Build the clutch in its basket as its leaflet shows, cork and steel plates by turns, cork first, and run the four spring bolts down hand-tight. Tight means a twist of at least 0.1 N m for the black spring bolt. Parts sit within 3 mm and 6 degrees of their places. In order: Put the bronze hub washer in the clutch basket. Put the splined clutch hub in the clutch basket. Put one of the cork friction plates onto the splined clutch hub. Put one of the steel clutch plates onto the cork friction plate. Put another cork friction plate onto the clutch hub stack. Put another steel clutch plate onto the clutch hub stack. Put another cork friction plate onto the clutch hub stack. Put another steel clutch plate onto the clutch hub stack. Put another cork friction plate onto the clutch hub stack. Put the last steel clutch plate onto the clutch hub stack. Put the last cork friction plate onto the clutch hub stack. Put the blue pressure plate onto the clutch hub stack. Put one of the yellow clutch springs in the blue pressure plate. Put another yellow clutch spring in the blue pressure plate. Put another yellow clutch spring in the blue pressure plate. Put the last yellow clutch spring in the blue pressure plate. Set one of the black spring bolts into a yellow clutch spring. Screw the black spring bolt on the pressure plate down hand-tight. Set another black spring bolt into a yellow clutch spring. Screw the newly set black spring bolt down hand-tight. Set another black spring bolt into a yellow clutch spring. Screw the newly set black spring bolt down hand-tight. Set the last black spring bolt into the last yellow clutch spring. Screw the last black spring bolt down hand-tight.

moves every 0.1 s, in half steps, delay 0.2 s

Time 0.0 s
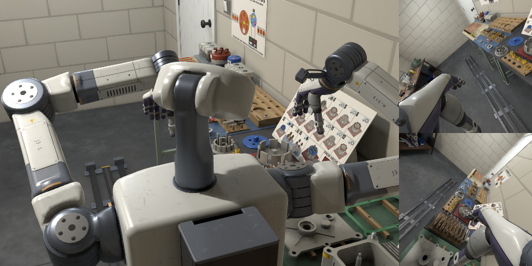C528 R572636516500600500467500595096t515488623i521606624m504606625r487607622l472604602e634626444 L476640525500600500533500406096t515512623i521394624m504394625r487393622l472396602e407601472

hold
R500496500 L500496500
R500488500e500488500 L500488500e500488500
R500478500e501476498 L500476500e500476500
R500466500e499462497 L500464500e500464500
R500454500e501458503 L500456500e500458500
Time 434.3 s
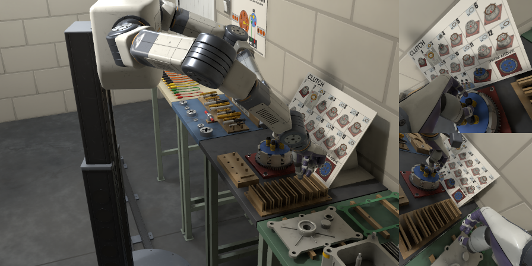C528 R576685527500600500572500569010t515534624i523559625m506559626r490540566l479539559e506581482 L573695603500600500425500434012t515472624i515434625m506457574r490460566l478460559e531624663

L497500501501402498500t500496500i500505500
L498500499503446499500t500496500i501506500
hold
L502500501500498500500t500497500i500501499
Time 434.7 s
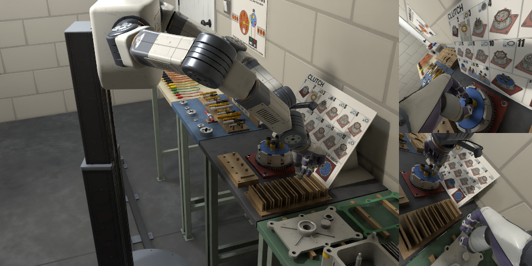C528 R576685527500600500572500569010t515534624i523559625m506559626r490540566l479539559e506581482 L573695603501600501493501400006t515469624i515439626m506457574r490460566l478460559e528628644

L502500501500526500500i500502499
L502500501500570500500t500494498i501510497m500500499r500500499
L500500500499606502500t501487495i503517494m500500497r500500497l501500498e520486588
L500500500501620503500t502482493i504523491
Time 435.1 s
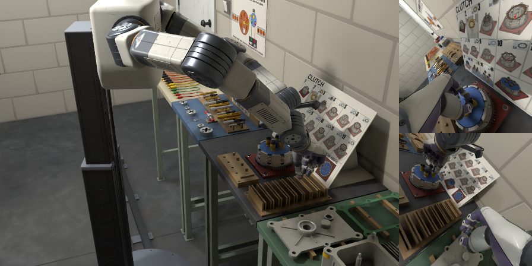C528 R576684527500600500572500569010t515534624i523559625m506559626r490540566l479539559e506581482 L573695603501600501497501400003t515466624i516440626m506457574r490460566l478460559e527628643

L500500500501622503500i504521492m500500497r500500497l501500497e519462597
L498500499501622503500m500500497r500500497
L499498497501622503500m500500497r500500497l500500498e509452598
L499498497501622503500t506482494m500500497r500500497l500500498
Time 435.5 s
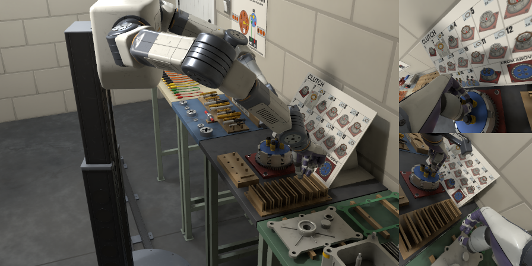C528 R576684528500600500572500569010t515534624i523559625m506559626r490540566l479539559e506581482 L573695603501600501428501430000t514465624i519443625m506457571r490460563l479460557e531624661

L499498497501622503500m500500497r500500497l500500498e497450587
L499498497498622503500t509483494m500500497l500499498e496442577
L498498499499598502500t510485495i496516493m500500497r500499498l500499498
L498498499497554501500t510486495i495515493m500500497l500499498
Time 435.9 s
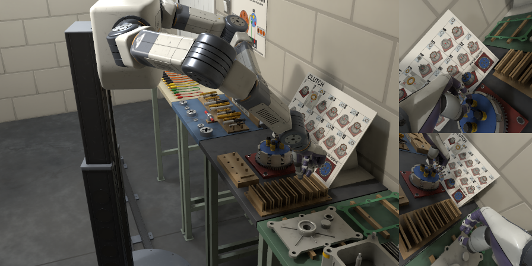C528 R576685527500600500572500569010t515534624i523559625m506559626r490540566l479539559e506581482 L573696603500600503400500506000t511464623i524445625m506457567r490460559l479460554e532615679

Lt504493498i496510496m500500499l500500499
L499500497499500502500t499499500i503501500m500500502r500501501l500501501
Lt498501500i507500500m500500502
Lt498503499i505498499
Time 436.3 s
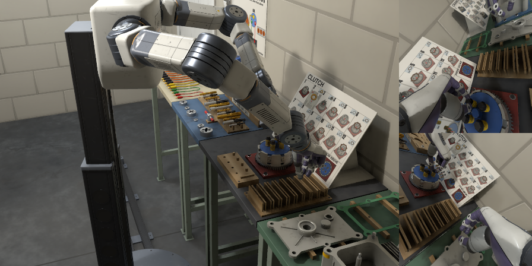C528 R576685527500600500572500569010t515534624i523559625m506559626r490540566l479539559e506581482 L573695603500600502413499549001t514466624i518443626m506457564r491459558l478459552e531609686

L499500502500474500500t500506500i500492500m500500503r500500502l500500502
L500500500500430500500t502506500i497491500m500500505r500500503e501536468
L501502498499394497500t502503500i493493500m500500506r500500503
L501500498500380496500t502501501m500500505l500500502e503554420
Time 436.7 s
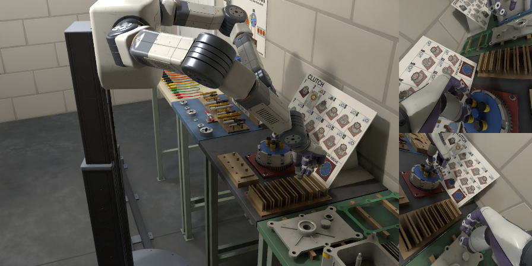C528 R576684527500600500572500569010t515534624i523559625m506559626r490540566l479539559e506581482 L573695603500600502410499544005t512469624i524441625m506457567r491460559l478460554e531610685

L500500500499376497500i495500500r500500502e502548410
L500498500501376498500i497500500r500500502
L500500500501378498500t501500500i499500500m500500501l500500502e492542395
L500500500501378498500i499500500r499499503l501501503
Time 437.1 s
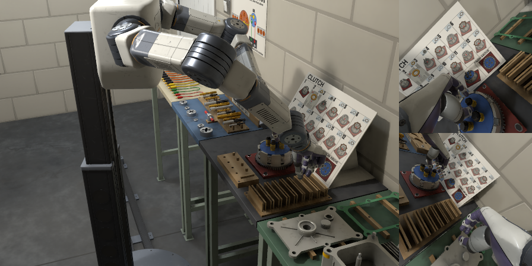C528 R576684527500600500572500569010t515534624i523559625m506559626r490540566l479539559e506581482 L573695603500600501402500480012t514472624i518434625m506457573r491460562l478460556e531620672

L500500500501378498500t501494500i500505500
L500502500501378498500e480522397
L497502501501402498500i500505500r500500501
L497500501503444499500t500495500i500505500
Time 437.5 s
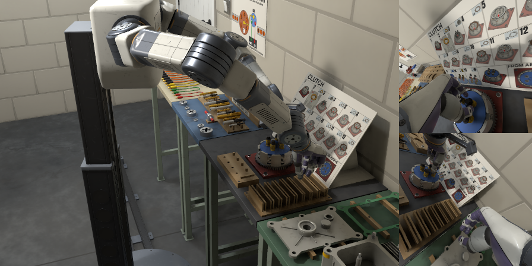C528 R576684527500600500572500569010t515534624i523559625m506559626r490540566l479539559e506581482 L573695603501600500458500409010t515471625i516435626m506457574r490460565l479461559e529628653

Lt500495498i500505498
L500500500500498500500t501489496i502512496m500500498r500500497l500499498
L502500501500526500500t502482493i503518493m500500497l501500497
L502498501500570500500t502481493i503518493r500500497l501500497
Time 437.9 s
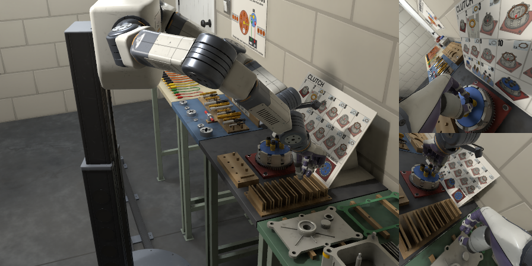C528 R576685527500600500572500569010t515534624i523559625m506559626r490540566l479539559e506581482 L573695603501600501502501400002t515465625i516440626m506457574r490460566l479461560e527629642

L502498501500606500500m500500497r500500497l501500497e520484591
L502498501501620503500i503518493m500500497r500500497
L500498500501622503500m500500497r500500497l500500498e520462600
L501498498501622503500m500500497r500500497l500500498
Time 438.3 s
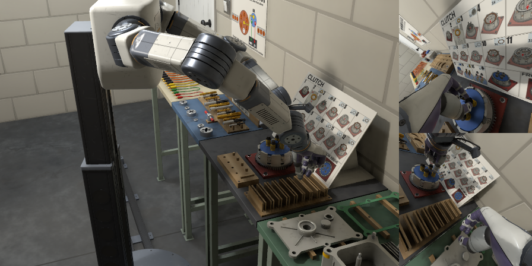C528 R576685527500600500572500569010t515534624i523559625m506559626r490540566l479539559e506581482 L573696603501600501463501407000t515464624i516441625m506457571r490460562l479461556e529628651

L501498498501622503500e508452600
L501498498501622503500m500500497r500499497l500499498
L501498498501622503500e499446588
L499498497499622502500m500500497l500499498
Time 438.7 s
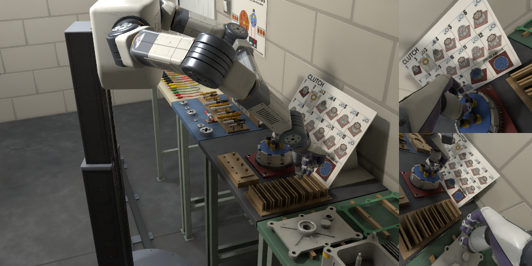C528 R576684527500600500572500569010t515534624i523559625m506559626r490540566l479539559e506581482 L573696603500600502406501465000t515464624i516442625m506456567r490460559l479461554e531620671

L498498499499598502500e499448553
L498498499497552501500m500499498r500499499l500499499
Lt501491497i501509497m500499500r500499500
L499498497499500502500t499500500i500501500m500500501r500500501l500500501
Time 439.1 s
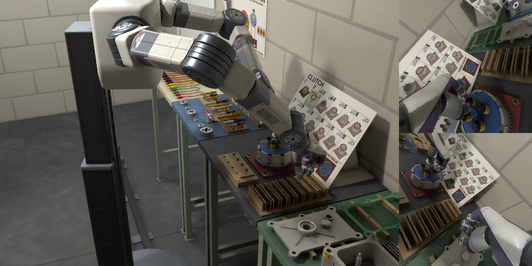C528 R576684528500600500572500569010t515534624i523559625m506559626r490540566l479539559e506581482 L573696603500600503409499542000t515464624i516442625m506456564r490459557l478459551e531611685

Lt500502500i500498500r500501501
Lt500504500i500496500
Lt501506500i500495500m500500502r500500502l500500501
Lt500505500i499495500m500502504r500501503l500500503
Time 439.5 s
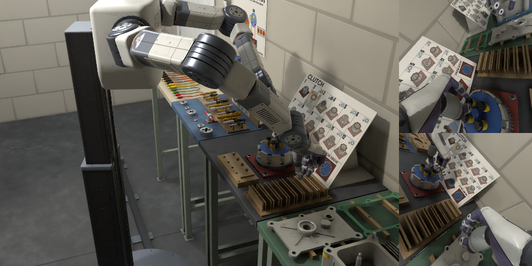C528 R576684527500600500572500569010t515534624i523559625m506559626r490540566l479539559e506581482 L573695603500600502412499548003t515466624i516440625m506456565r490459557l478459552e531609686

Lm500501507r500500505l500500503
L500502500500492500500l500500503
L500502500500454500500m500499504r500500502
L500500500499410497500m500500502r500500502l501502503e500546458
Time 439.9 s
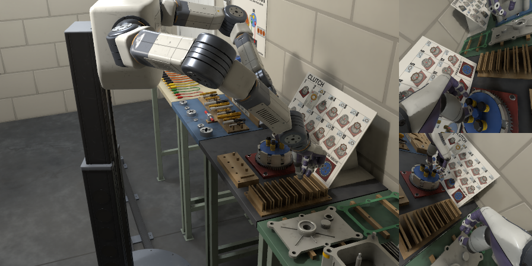C528 R576685527500600500572500569010t515534624i523559625m506559626r490540566l479539559e506581482 L573695603500600502412499548010t515471624i515435625m506458569r491460561l478459555e531609686

L500500500499384497500m500499502r500500503l501501503
L501500498499378497500l501501503e503550413
L498500499501378498500
L500498500501378498500e496544397
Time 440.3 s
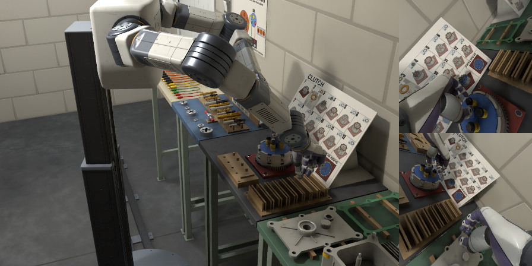C528 R576684528500600500572500569010t515534624i523559625m506559626r490540566l479539559e506581482 L573695603500600501400500500011t515472624i515434625m507457573r491460564l479461558e531616679

L500500500501378498500
L500500500502378497500t500496500i500505500
L497500501501378498500e482524396
L497500501501384498500t500496500i500505500
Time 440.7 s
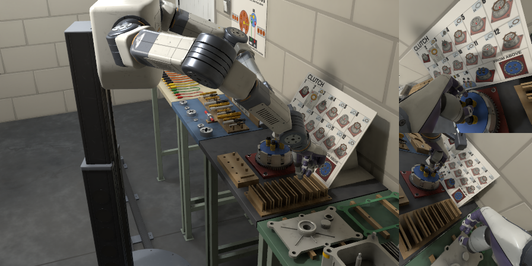C528 R576685527500600500572500569010t515534624i523559625m506559626r490540566l479539559e506581482 L573695603500600500432500427011t515472624i515434625m507456574r490460566l479461559e530626661

L500500500501422498500t500496500i501505500
L498502499502466501500i501504500
Lt500496500i500501500
L499500502500508500500t500497499i500505498
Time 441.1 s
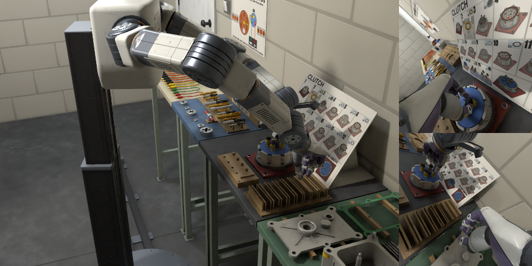C528 R576685527500600500572500569010t515534624i523559625m506559626r490540566l479539559e506581482 L573695603501600501498501400004t515467624i515439626m507456574r490460566l479461559e527629643

L502500501500546500500t501490497i502513496m500500498r500500498l500500498
L502500501500590500500t501484494i503519493m500500497r500500497e518490576
L500500500501616503500t502482493i504519492m500500497l501500497
L500500500501624503500t502482493i504520492m500500497r500500497
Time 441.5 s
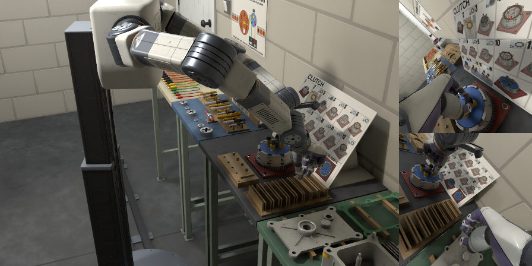C528 R576684527500600500572500569010t515534624i523559625m506559626r490540566l479539559e506581482 L573695603501600501491501400001t515465624i516441625m507456574r490460565l479461559e527629644

L500500500501622503500m500500497r500500497l501499498e517462601
L501498498499622502500m500500497l500500498
L501498498501622503500t504482493m500500497r499500497l500500498e507450597
L499498497501622503500
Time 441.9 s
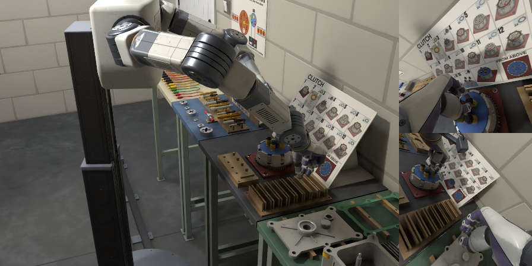C528 R575684528500600500572500569010t515534624i523559625m506559626r490540566l479539559e506581482 L573696603500600501422501438000t514464624i520443625m507456569r491460562l479460556e531624663

L499498497501622503500t506481493m500500497r500499497l500499498e497446580
L499498497499614502500
L499498497497576501500t506481493m500500497r500499498l500499498
Lt505486495i499516494
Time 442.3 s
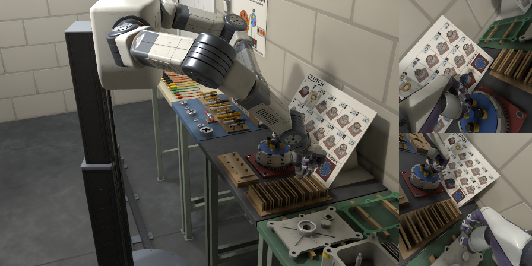C528 R576684527500600500572500569010t515534624i523559625m506559626r490540566l479539559e506581482 L573696603500600503401499517000t513464624i520443625m507456566r490460559l479460554e531615681

Lt501495499i499505499m500500501r500500501l500501500
L499498497499498502500t500501500i501499500l500501501
Lt500503500i501497500
L498500499500490500500t501504500i501495500
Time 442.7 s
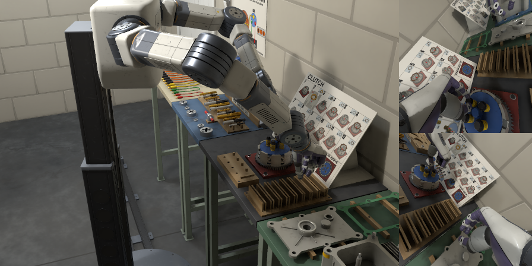C528 R576685527500600500572500569010t515534624i523559625m506559626r490540566l479539559e506581482 L573696603501600502413499548001t514465624i519443626m507456564r490459557l478459552e531610686

L500500500500452500500t501506500i498493500m500500504r500500502l500500503e503522476
L500502500500412500500i497495500m500500506r500502503
L500502500499384497500t501502500i496497499m500500506r500501506e505550429
L500502500499376497500m500500505l500500502
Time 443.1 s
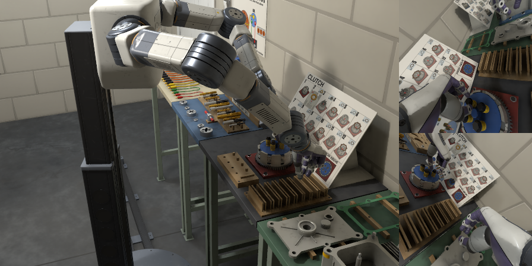C528 R576684527500600500572500569010t515534624i523559625m506559626r490540566l479539559e506581482 L573695603500600502410499544006t514469624i520439626m507456566r491459558l478460553e531612685

L501500498502378497500t501500500i498500500e500546402
L500500500501376498500r500500502l500500502
L500500500501378498500r500499502
L499500502501378498500t500496500i500505500l501501503e485534396
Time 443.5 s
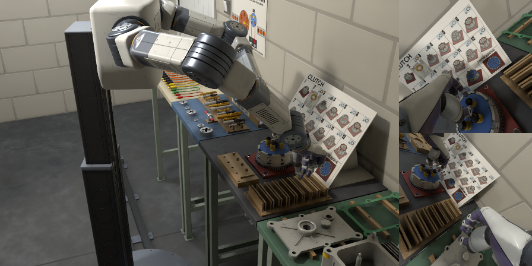C528 R576685527500600500572500569010t515534624i523559625m506559626r490540566l479539559e506581482 L573696603500600500405500470011t515472624i516435625m507456573r491460564l478460556e531622670

L499500502501378498500i500506500
L497500501501384498500t500496500i500506500e485506400
L496502500502422501500t500497500i501505500
Lt500497500i500501499e501486468
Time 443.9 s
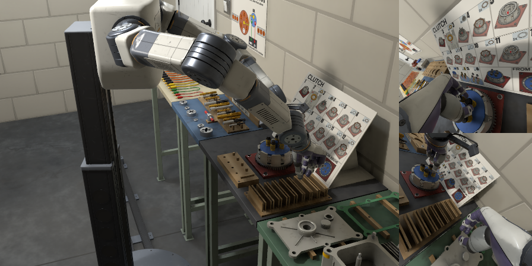C528 R576684527500600500572500569010t515534624i523559625m506559626r490540566l479539559e506581482 L574695603501600500467500405007t515469624i515438626m507456574r491460566l479461559e528629651

L500500500500492500500t500497500i500501499
L500500500500506500500t500501500i500503499
L500500500500540500500t501494498i502511497m500500499r499500498l500500499
L500500500500576500500t501487495i503518494m500500497r499500497l500500497
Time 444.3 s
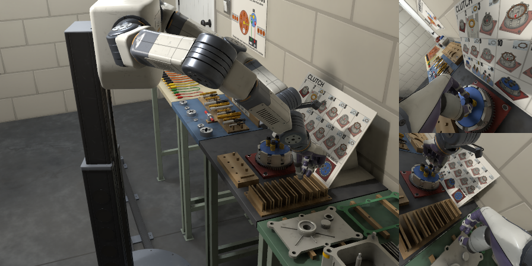C528 R576685527500600500572500569010t515534624i523559625m506559626r490540566l479539559e506581482 L573695603501600501502501400003t515466624i516439626m507456574r491459566l479461560e527627642

L500500500502586501500t502481493i504522492l501500497e516484570
L500500500501576503500t501483494m500500497r500500497
L500500500501562503500t501486495i502517493m500500497r500500497l501499497
L501500498499548502500t502488496i499514494m500500497
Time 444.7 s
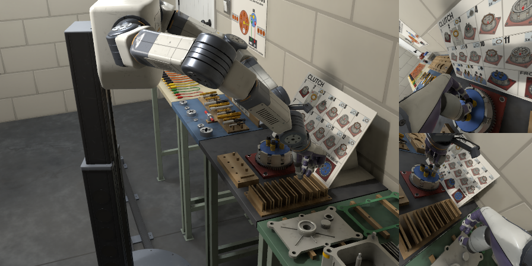C528 R576684527500600500572500569010t515534624i523559625m506559626r490540566l479539559e506581482 L573696603501600501463501407001t516465623i517442625m507456571r490460564l479461558e529627651

L499500497500528500500t502493498i498508497m500500497r500500497l500500498
Lt501495499i500507498l500500499
Lt500498499i501503499m500500501r500500501l501500500
L498500499500498500500t499501500i501500500l500500501
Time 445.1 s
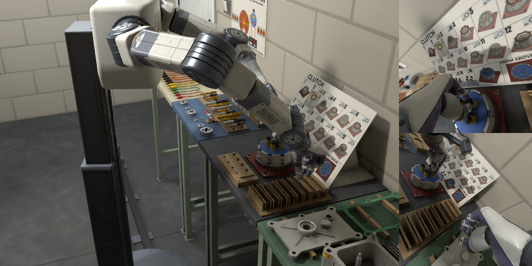C528 R576685527500600500572500569010t515534624i523559625m506559626r490540566l479539559e506581482 L573696603500600501434501425001t515465624i517443625m507456568r490460561l479460555e531624659

Lt500503500i501498500
Lt500505500i501496500
Lt500506500i499494499m500500503r500500502l500500502
Lt500503500i498494499m500500504
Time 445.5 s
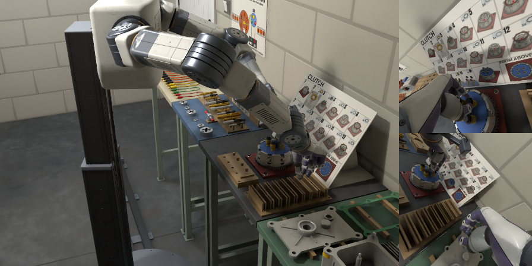C528 R576684527500600500572500569010t515534624i523559625m506559626r490540566l479539559e506581482 L573696603501600501434501425004t515467624i517440626m507456569r490460562l479461555e531624659

Li498497500m500500504r500500502l501501502
L502500501500504500500r500500502l500500502
L502500501500512500500m499500502r500500502
L500500500500514500500t500496501i500505500r500500502l500500502
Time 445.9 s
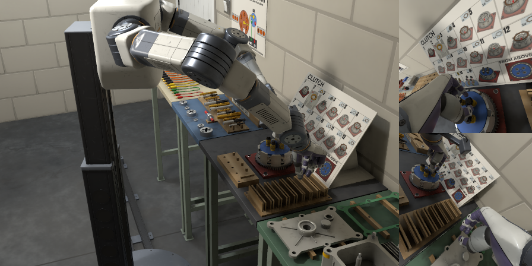C528 R576684527500600500572500569010t515534624i523559625m506559626r490540566l479539559e506581482 L573696603501600501434501425011t515472624i516434625m507456572r490460564l478461557e531624659

L500500500i500506500
Li500506500
Lt500495500i500506500
Lt500494500i501506500
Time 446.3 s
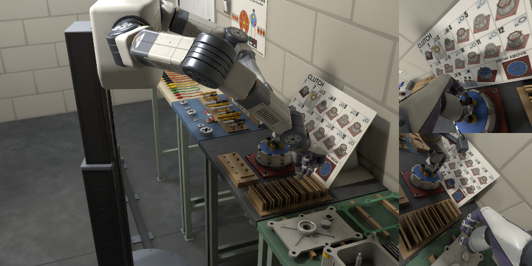C528 R576684527500600500572500569010t515534624i523559625m506559626r490540566l479539559e506581482 L573696603500600501429501430007t515469625i516438626m506456574r490460566l478461559e531624660

Lt500494500i500501500
L500502500500514500500t500493498i501509497e503488514
L500502500499540502500t502481492i504522491m500500497r500500498l501499498
L502500501499560502500t504470485i507533483r500500497
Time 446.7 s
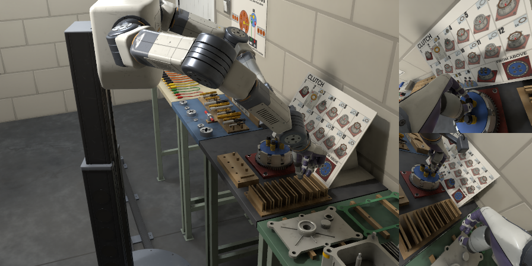C528 R576684527500600500572500569010t515534624i523559625m506559626r490540566l479539559e506581482 L573696603501600501429501430002t515465625i516441627m506456574r490460566l478461560e531623660

L500500500499566502500t504466483i505535480m501500497l501500497
L499500502502562501500t506467483i501533481m501500497r500500497l501500497e504474549
L497500505502560501500t508467484m500500497r500500497
L497500505502556501500m500500497r500500497l500500498
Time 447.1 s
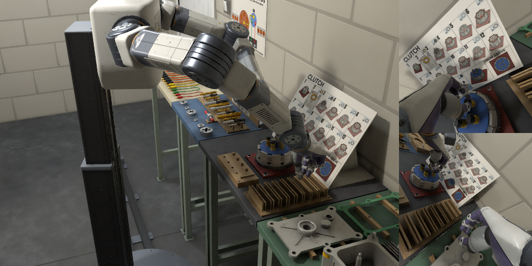C528 R576685527500600500572500569010t515534624i523559625m506559626r490540566l479539559e506581482 L573696602500600501410501457000t513463624i518444626m506456571r490460564l479461557e532620668

L499500506501552503500t504469484m500500497r500500497l500500498e499476541
L499500506501548503500
L500500504501546503500t500470484m500500497r500499497l500499498
L500500504500534500500
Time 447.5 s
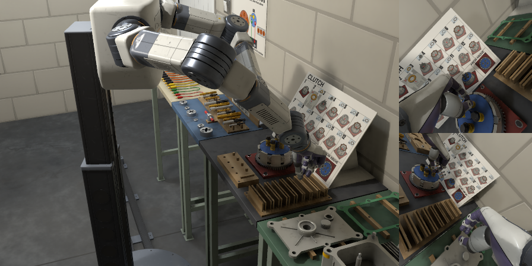C528 R575684527500600500572500569010t515534624i523559625m506559626r490540566l479539559e506581482 L573696602501600502400501495000t520461624i517444626m506456568r490460560l479461554e532615676

L500500504500518500500m500500497l500499498
Lt498473487i506529484m500500499l500500499
L500502504499498502500t495488494i503514493m500500502r500500503l500500502
Lt493505500i500496499m500501505r500501504l500501504
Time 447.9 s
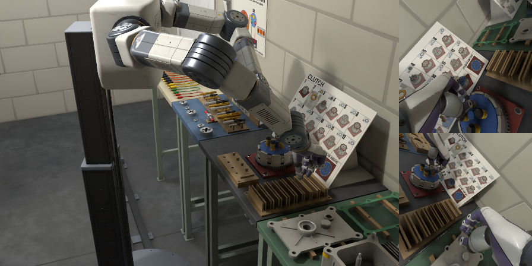C528 R576685527500600500572500569010t515534624i523559625m506559626r490540566l479539559e506581482 L573696603500600502402500519000t523461624i516445625m507456565r490459558l479460552e532613681

Lt493511501i499490500m500501509r500501508l500501507
L500500504t492513501i498488500
Lt494511501i498490501r500499503
Lt498504500i499497500r500499501
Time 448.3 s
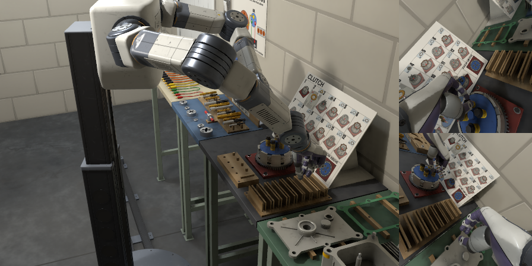C528 R576685527500600500572500569010t515534624i523559625m506559626r490540566l479539559e506581482 L573696603500600501402499518001t519465624i517441625m507457569r491460562l478461556e532613681

Lt501500500
Lt501498500i500502500
hold
L501500498
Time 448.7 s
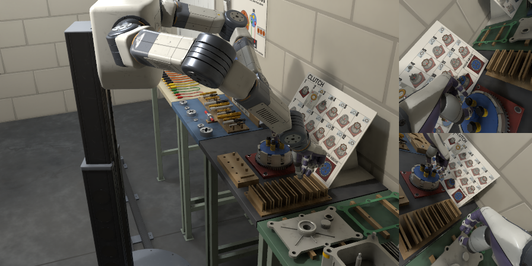C528 R576684528500600500572500569010t515534624i523559625m506559626r490540566l479539559e506581482 L573696603500600501402499518014t514474624i515433625m507457574r491460565l478461559e532613681

hold
hold
L498500499
hold
L498500499500504500500
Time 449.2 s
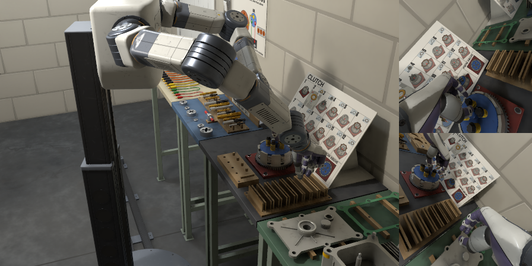C528 R576684527500600500572500569010t515534624i523559625m506559626r490540566l479539559e506581482 L573696603500600501402499518012t515472624i515434625m507457574r491460566l478461559e532613681

L500500500500530500500e502480513
L502500501502554501500t500495500i500505500
L501500503502544501500
Li500505500
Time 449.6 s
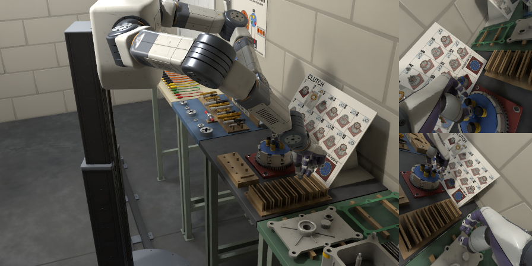C528 R576685527500600500572500569010t515534624i523559625m506559626r490540566l479539559e506581482 L573696602500600502403499525012t515472624i515434625m507457574r491460566l478461559e532612682

Lt500496500i501506500
Lt500496500i501505500
Lt500496500i501506500
L500500500500502500500t501495498i501507498
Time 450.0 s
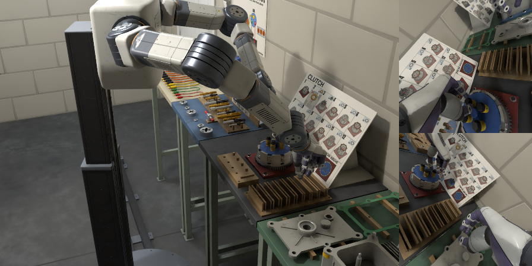C528 R576684527500600500572500569010t515534624i523559625m506559626r490540566l479539559e506581482 L573696603500600502410499543004t515467624i515439626m507457574r491460566l478461559e532609684

L500500500500522500500t502482493i503520492m500500498r500500498l501500498
L500500500500542500500t504470486i506530484m500500497r500500497e504472505
L500500500500552500500t504467484i507533482m500500497l501499497
L498500499499550502500t503466484i507533482m500500497r499500497
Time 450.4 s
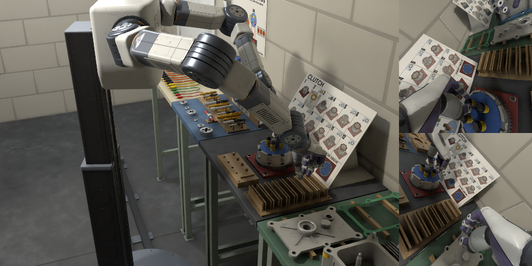C528 R576684527500600500572500569010t515534624i523559625m506559626r490540566l479539559e506581482 L573696603500600503412499547001t515466624i516442626m507457573r491460565l478461559e532608684

L498500499499544502500m500500497r499500497l500500498
L498500499501538503500m500500497l500500498
L498500499500524500500m500500497r500500497l500500498
Lt501474489i505526488
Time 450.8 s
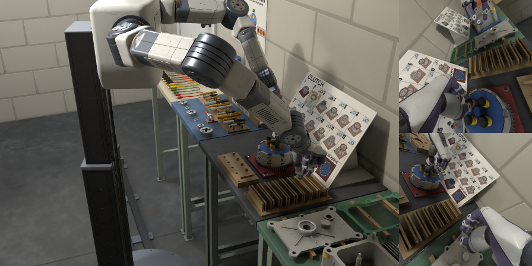C528 R576684527500600500572500569010t515534624i523559625m506559626r490540566l479539559e506581482 L573696603500600502432498573000t517465624i516443625m507457569r490460561l479460556e534600684

L498500499500500500500t500491497i502509497m500500501r500499500l500500501
Lt500501500i500499500r500500502
Lt500503500i500497500
Lt500505500i499496500
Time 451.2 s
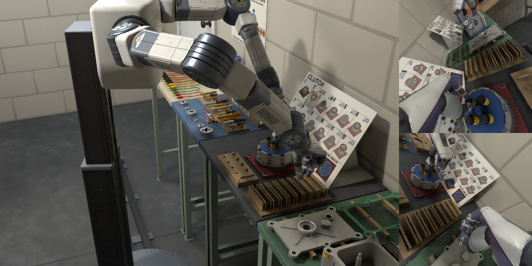C528 R576685527500600500572500569010t515534624i523559625m506559626r490540566l479539559e506581482 L573696603500600502440498580000t517465624i516443626m507457567r490460559l478460554e534597682

Lt499507500i499493499m500500502r500500502l500500502
Lt498505500m500501503
Lt498502500m500501503r500499503
Li500499500m499500502r500500502l500500502
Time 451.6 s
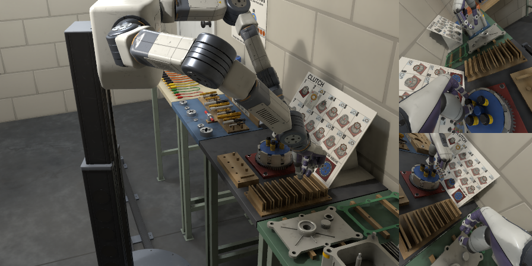C528 R576685527500600500572500569010t515534624i523559625m506559626r490540566l479539559e506581482 L573696602500600503440498580008t517470624i515438626m507457569r490460561l478460556e535597682

Lm499500502r500500502
L501498503r500500502
Lm500499502r500500502l501501501
hold
hold
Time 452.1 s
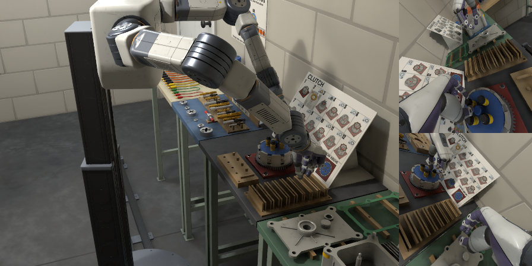C528 R576684527500600500572500569010t515534624i523559625m506559626r490540566l479539559e506581482 L573696603500600503440498580011t515472624i515434625m506457573r490460565l478460559e534597682

L500502500500474500500t500495500i500504500
L500502500500454500500
L501500503498460499500t500495500i500504500
L505498503499480497500t500495500i500504500
